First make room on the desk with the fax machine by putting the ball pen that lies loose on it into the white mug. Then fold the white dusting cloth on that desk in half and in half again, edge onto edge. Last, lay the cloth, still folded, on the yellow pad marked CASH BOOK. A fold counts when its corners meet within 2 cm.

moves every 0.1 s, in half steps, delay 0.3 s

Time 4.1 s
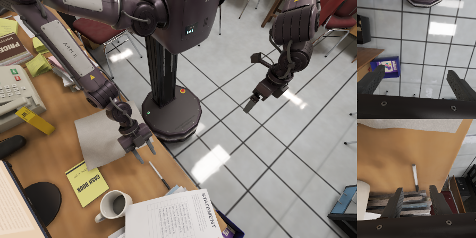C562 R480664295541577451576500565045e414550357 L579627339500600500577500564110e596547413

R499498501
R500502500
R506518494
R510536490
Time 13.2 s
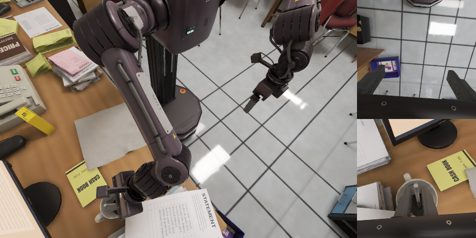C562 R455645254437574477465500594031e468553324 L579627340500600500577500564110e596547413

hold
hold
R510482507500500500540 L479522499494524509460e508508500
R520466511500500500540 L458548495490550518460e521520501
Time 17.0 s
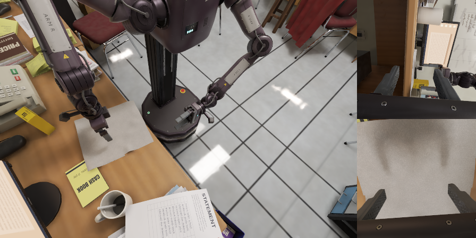C562 R430666327500600500451500587110e410543375 L506677338424500435500400500060e602627422

hold
R500516503
R500534503
R499542501
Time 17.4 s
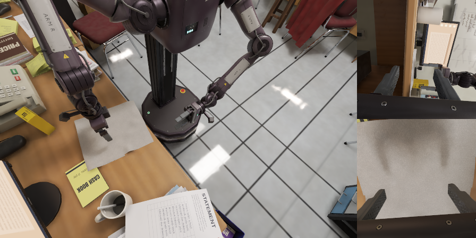C562 R430666327500600500451500587110e410543375 L506676338424500435500400500060e602627422

R499542501
R501534501
R501522501
R503510503500506500500
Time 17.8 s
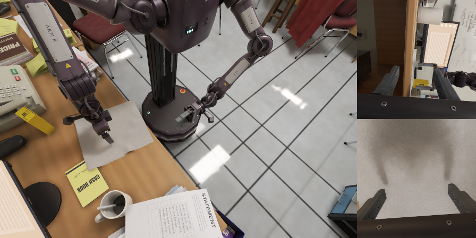C562 R430675327500600500451500587110e409547370 L506676338424500435500400500060e602627422

R503500506500514500500
R503498506500520500500
R506498506500524500500
R507498504500528500500
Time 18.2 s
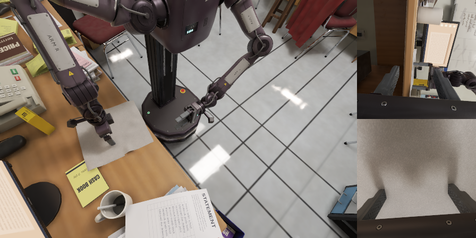C562 R431678327500600500457500591110e409549368 L506676338424500435500400500060e602627422

R507498504500530500500
R507498507500534500500
R507498507499536501500
R507498507499536501500
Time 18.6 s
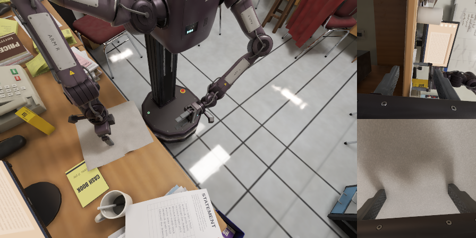C562 R432678327500600500475500597110e408550368 L506676338424500435500400500060e602627422

R509500506500536500500
R509500506500536500500
R509498506500538500500
R509498506500536500500
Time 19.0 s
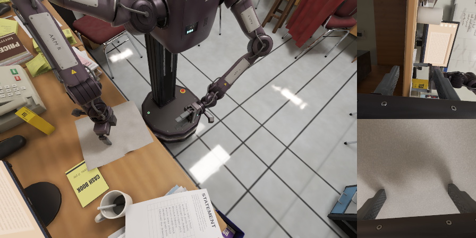C562 R434678328500600500503500600110e407551369 L506676338424500435500400500060e602627422

R507498507500534500500
R507498507499534499500
R507498504499532499500e493512504
R506498506500528500500
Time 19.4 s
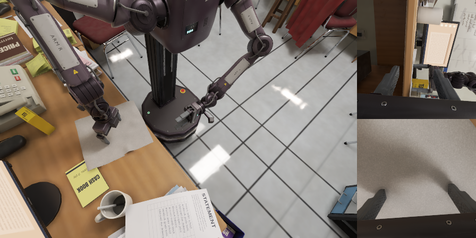C562 R436679329500600500531500595110e406553369 L506676338424500435500400500060e602627422

R506498506500526500500
R504498504500522500500
R504498504500516500500
R503498503500508500500
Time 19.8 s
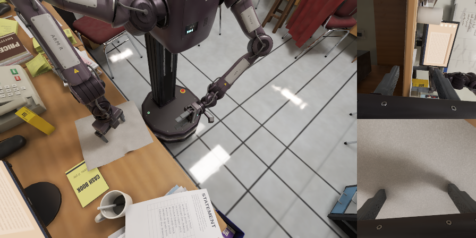C562 R437678330500600500552500586110e405554370 L506676338424500435500400500060e602627422

hold
hold
hold
hold
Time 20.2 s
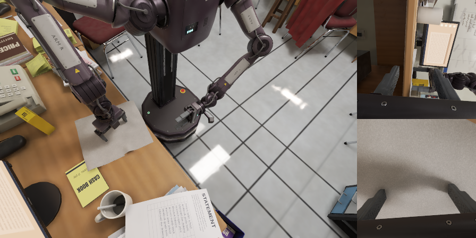C562 R437678330500600500558500581110e405554370 L506676338424500435500400500060e602627422

R501500501
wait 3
R500502503499500501500
R500504503
R500504503499500501500
hold
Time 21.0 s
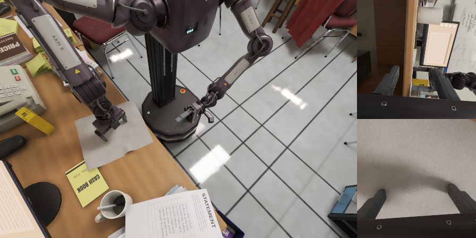C562 R438679330500600500558500581110e405555370 L506676338424500435500400500060e602627422

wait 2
R501504501499508501500
R503504500499516501500
R504504499497520500500
R504504499497524500500
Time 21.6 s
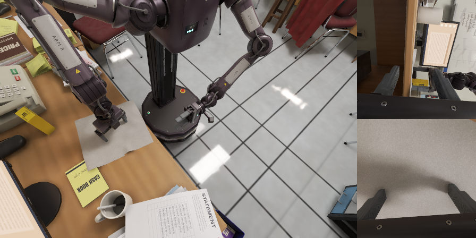C562 R438679330499600500559501581110e405555370 L506676338424500435500400500060e602627422

R506504497499528501500
R507504496499532501500
R507504496499536501500
R506504497499536501500
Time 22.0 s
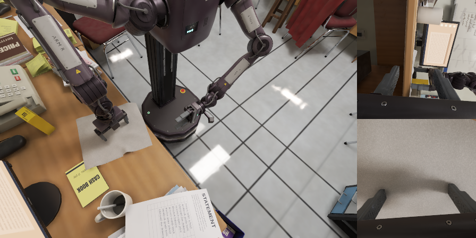C562 R438679329500600499571501570110e405556369 L506676338424500435500400500060e602627422

R506504497499538501500
R507504496499540501500
R507504496499540501500
R507504496499538501500
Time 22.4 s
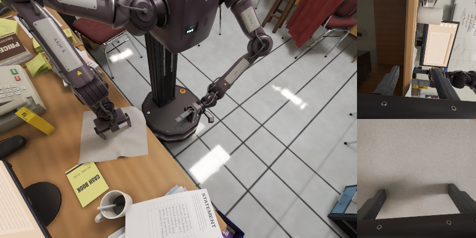C562 R440679328500600500587501550110e404558369 L506676338424500435500400500060e602627422

R507504496499538501500
R507504496500538503500
R506504497500536503500
R506504497499534501500e496518496
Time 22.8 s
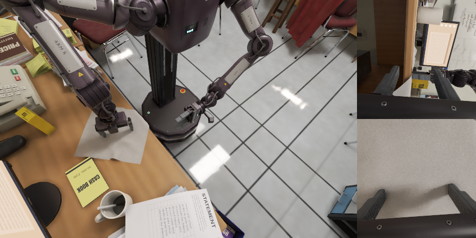C562 R442679327500600500597500523110e404560368 L506676338424500435500400500060e602627422

R504504496499530501500
R503504497500528503500
R504504499500524503500
R503504500499518501500
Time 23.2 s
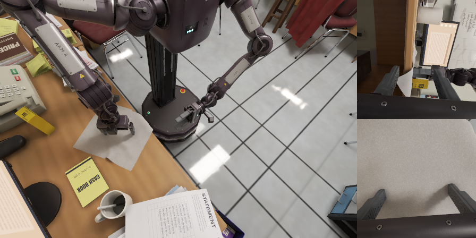C562 R443679326500600500600500498110e403562367 L506676338424500435500400500060e602627422

R500504500500510503500
hold
hold
hold
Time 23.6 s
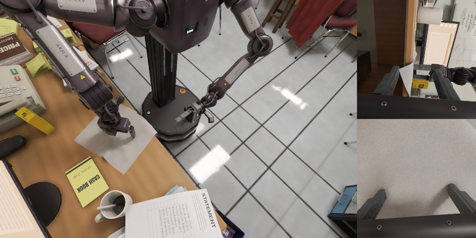C562 R444679325499600500599500483110e403563367 L506676338424500435500400500060e602627422

hold
R499482501500488503500 L487502504500498500515
R500460497500470503500 L475506506500496500500
R504454484500448500500 L469504509499496501500
R507460473500432500500 L470504507499494501500
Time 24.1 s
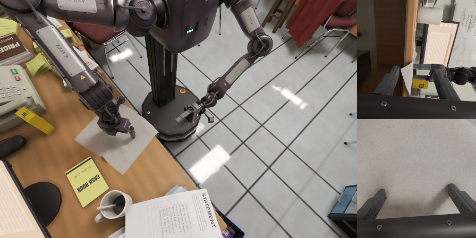C562 R444677325499600500599501486110e403562367 L505677338424501435500400500060e601627422

R508470466500426500500 L469506506500494500500
R508476460500424500500 L469506503500494500500e477526509
R510478462500422500500 L469504500500496500500e477526509
R510480462500422500500 L470504499500496500500
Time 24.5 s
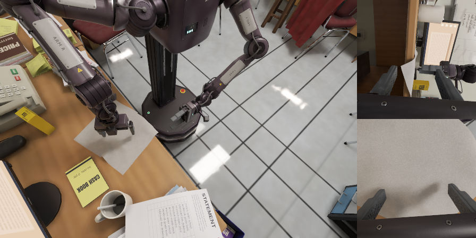C562 R445669320499600499596501526110e404560367 L499678339426500432500400500075e597631422

R510484462501424501500 L473502496
R508488463500424503500 L476502493500498500500
R508492463499424504500 L479500490
R508496463499424504500e510524467 L482500490
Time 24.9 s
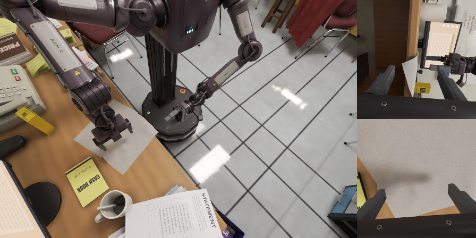C562 R447665310499600500559500581110e406562361 L492679339429500430500400500075e592636423

R508502466497422506500e510526470 L484500490
R508504466497422506500 L486500489
R508508466497424509500 L484498487
R510510465497424509500 L484498487
